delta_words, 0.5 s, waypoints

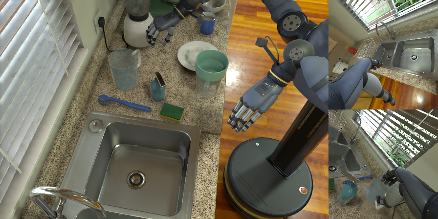R -12 865 954, -29 94 -16, -84 -33 -43, 42, tips 15 18 124, 21 76 126, 4 75 125, -13 76 122, -27 78 110. L 253 731 510, 0 100 0, 82 0 58, 96, tips 15 12 123, 21 -106 124, 4 -106 125, -13 -107 122, -28 -104 102. Camera 2028, 1 81 58, 100 -1 0

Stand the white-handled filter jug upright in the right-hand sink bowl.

R left 94 down 37 away 3 cw 12t500499500i500500500m500500500r500500500l500500500 L right 0 tipaway 0
